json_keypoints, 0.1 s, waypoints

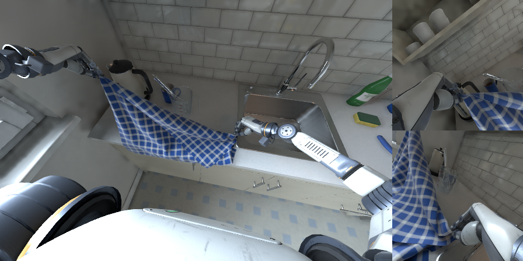R 472 -115 971, 2 37 -93, 73 63 26, 0, tips 13 38 125, 24 44 123, 4 48 125, -13 47 122, -28 49 109. L 429 421 1243, 38 -9 -92, -93 0 -38, 0, tips 15 -47 124, 28 -50 126, 3 -49 126, -13 -47 122, -28 -49 109. Head 11 58. Camera 108 13 1518, 52 10 -85, 19 -98 0
{"right": {"points": [470.2, -159.1, 1082.8, 464.9, -121.4, 968.6, 479.5, -108.8, 973.8], "thumb": [13.2, 37.9, 124.5], "index": [24.0, 44.2, 123.5], "middle": [4.5, 48.3, 125.4], "ring": [-12.7, 46.7, 121.5], "little": [-28.0, 48.8, 109.0]}, "left": {"points": [384.1, 431.5, 1353.7, 420.2, 421.3, 1239.3, 438.7, 421.2, 1246.8], "thumb": [14.9, -46.6, 124.5], "index": [28.2, -50.5, 125.7], "middle": [3.1, -48.7, 126.2], "ring": [-12.6, -46.7, 121.9], "little": [-27.9, -49.4, 109.4]}, "head": [0.196, 1.012]}

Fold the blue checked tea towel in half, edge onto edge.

{"right": {"points": [471.6, -159.5, 1084.3, 465.6, -122.1, 970.0, 480.3, -109.5, 975.1], "thumb": [17.7, 61.6, 115.0], "index": [19.5, 35.4, 119.4], "middle": [4.9, 41.4, 121.9], "ring": [-12.7, 46.6, 121.5]}, "left": {"points": [383.6, 431.6, 1353.9, 419.5, 420.8, 1239.5, 438.0, 421.0, 1247.0], "thumb": [18.1, -70.7, 113.7], "index": [18.8, -34.6, 118.4], "middle": [4.6, -40.1, 121.5], "ring": [-12.5, -47.5, 121.8]}, "head": [0.198, 1.010]}
